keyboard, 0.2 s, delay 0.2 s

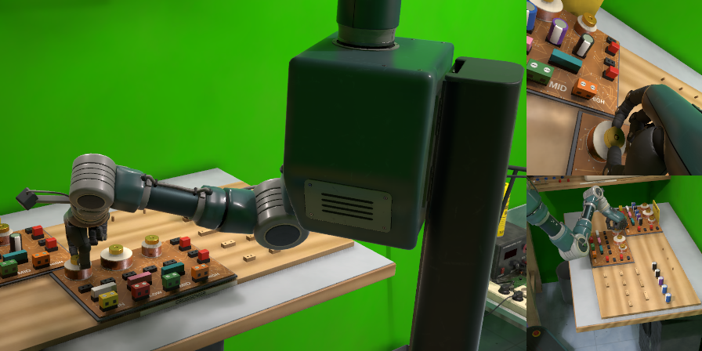R -298 663 1248, 0 100 0, -34 0 94, 10, tips 13 29 107, 20 63 109, 7 44 65, -9 40 58, -21 40 53. Base. Camera 705, 2 36 93, 100 -4 0

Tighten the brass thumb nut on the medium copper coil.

> e1 x10 thumb 1 0 0 middle 0 1 -1 ring -1 1 -1 little 0 1 -1
